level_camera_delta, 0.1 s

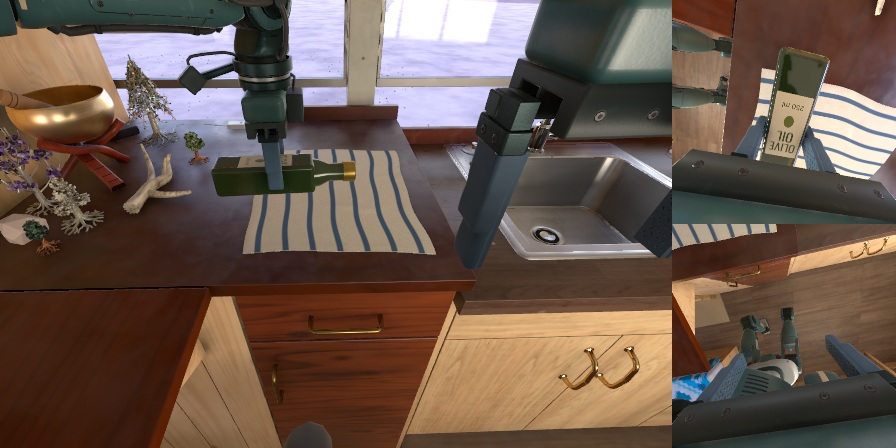R 140 122 138, 0 100 0, 100 0 7, 110. L -87 228 407, 0 100 -1, -8 1 100, 47. Base. Camera 1327, 0 63 78, 100 0 0

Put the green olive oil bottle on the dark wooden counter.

R502500499500500500500 L503497499500500500490 B508483458
